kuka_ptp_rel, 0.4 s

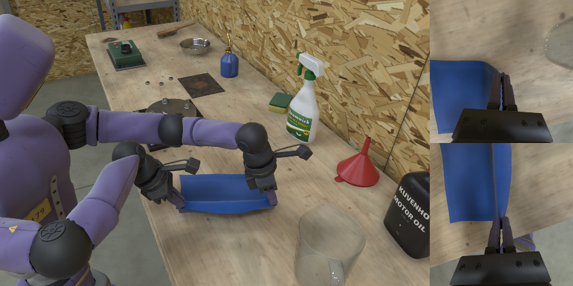R joints 101 -3 -90 102 -113 77 -97, 326 154 80, 39 32 -86, 45 -89 -12, 4. L joints 83 33 -52 61 53 -95 41, 522 241 80, 31 9 -95, 39 -92 4, 3. Torso joints 337. Camera 608 -323 659, -30 74 -60, 93 37 -1

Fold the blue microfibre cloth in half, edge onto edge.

R: PTP_REL {A1 -2.08, A2 -8.97, A3 2.51, A4 -9.89, A5 0.62, A6 -5.88, A7 -2.76}
R: GRIP(4.8)
L: PTP_REL {A1 -1.97, A2 10.07, A3 4.90, A4 2.12, A5 4.79, A6 -0.36, A7 -7.63}
L: GRIP(0.0)
